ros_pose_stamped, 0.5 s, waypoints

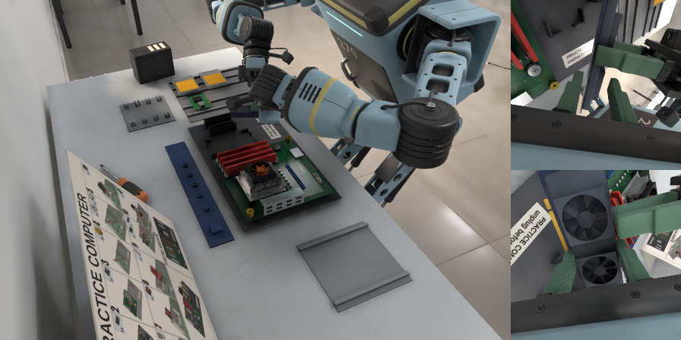R 445 41 105, 31 64 -70, 29 64 71, 54. L 425 84 130, -29 -65 -71, -31 -64 71, 34. Base. Camera 811 910 732, -29 -69 -66, -92 40 -2
right_pose: {position: {x: 0.4446, y: 0.0409, z: 0.1053}, orientation: {x: 0.198, y: 0.902, z: 0.374, w: 0.088}}
right_gripper: {position: 0.0535}
left_pose: {position: {x: 0.4254, y: 0.0841, z: 0.1302}, orientation: {x: 0.902, y: -0.202, z: -0.074, w: 0.375}}
left_gripper: {position: 0.0340}
base: {forward: 0.0000, left: 0.0000, turn_left: 0.000}

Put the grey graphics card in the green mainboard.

right_pose: {position: {x: 0.4440, y: 0.0402, z: 0.1054}, orientation: {x: 0.198, y: 0.902, z: 0.375, w: 0.088}}
right_gripper: {position: 0.0398}
left_pose: {position: {x: 0.4193, y: 0.0729, z: 0.1171}, orientation: {x: 0.902, y: -0.202, z: -0.074, w: 0.375}}
left_gripper: {position: 0.0370}
base: {forward: -0.0005, left: -0.0006, turn_left: 0.000}
